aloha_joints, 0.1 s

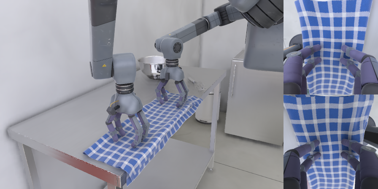R joints 78 48 -101 111 -105 74 66, 456 -90 19, 0 0 -100, -100 0 0, 64, tips 22 -42 176, 22 41 176, -22 42 176, -22 -42 176. L joints -46 131 9 115 -78 40 41, 450 290 19, 0 0 -100, 100 0 0, 59, tips 22 40 176, 22 -38 176, -22 -39 176, -22 40 176. Torso joints 755. Camera 16 858 453, 51 -78 -35, -85 -53 -4
[-0.806, 2.286, 0.154, 2.014, -1.357, 0.698, 0.707, 0.39, 0.022, 0.040, 0.176, 0.022, -0.038, 0.176, -0.022, -0.039, 0.176, -0.022, 0.040, 0.176, 1.361, 0.843, -1.763, 1.936, -1.830, 1.298, 1.144, 0.42, 0.022, -0.042, 0.176, 0.022, 0.041, 0.176, -0.022, 0.042, 0.176, -0.022, -0.042, 0.176, 0.755]

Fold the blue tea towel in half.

[-0.778, 2.281, 0.116, 2.061, -1.394, 0.682, 0.744, 0.41, 0.022, 0.040, 0.176, 0.022, -0.041, 0.177, -0.022, -0.041, 0.177, -0.022, 0.040, 0.176, 1.352, 0.862, -1.772, 1.989, -1.854, 1.298, 1.181, 0.44, 0.022, -0.042, 0.176, 0.022, 0.043, 0.177, -0.022, 0.043, 0.177, -0.022, -0.042, 0.176, 0.755]
